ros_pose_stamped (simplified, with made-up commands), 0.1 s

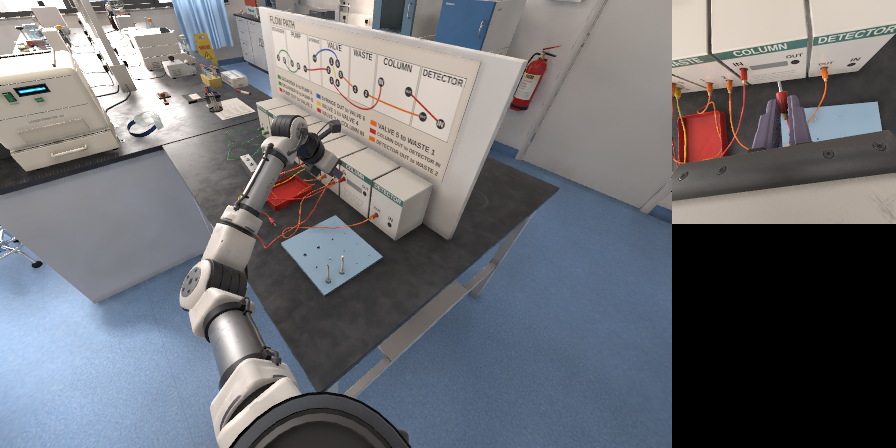R 916 -103 218, 36 -51 -78, -81 -58 0, 11. Base. Head -8 44. Camera 251 -11 660, 71 -10 -69, -14 -99 0
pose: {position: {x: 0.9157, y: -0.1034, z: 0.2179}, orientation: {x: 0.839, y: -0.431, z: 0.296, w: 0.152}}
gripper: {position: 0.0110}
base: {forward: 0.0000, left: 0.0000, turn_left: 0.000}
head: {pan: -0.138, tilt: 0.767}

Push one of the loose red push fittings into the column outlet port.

pose: {position: {x: 0.9214, y: -0.1306, z: 0.1704}, orientation: {x: 0.839, y: -0.463, z: 0.251, w: 0.140}}
gripper: {position: 0.0001}
base: {forward: -0.0001, left: 0.0000, turn_left: 0.000}
